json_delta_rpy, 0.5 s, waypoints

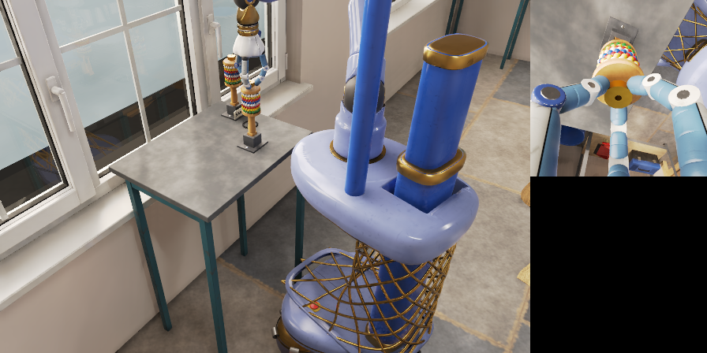R 389 125 1025, 0 0 -100, -100 -8 0, 22, tips 0 -19 146, 16 9 146, -17 10 146. Base. Camera -609 891 1609, 62 -51 -60, -64 -76 -2

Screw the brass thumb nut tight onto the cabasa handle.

{"arm": {"position": {"x": 0.3, "y": 0.3, "z": -0.2}, "rotation": {"roll": 0.0, "pitch": 0.0, "yaw": -41.8}, "grip": 0.05, "thumb": {"thumb_x": 0.0, "thumb_y": 10.8, "thumb_z": -5.0}, "index": {"index_x": -13.0, "index_y": -7.5, "index_z": -7.0}, "middle": {"middle_x": 12.1, "middle_y": -7.5, "middle_z": -6.3}}, "base": {"forward": 0.0, "left": 0.1, "turn_left": 0.0}}
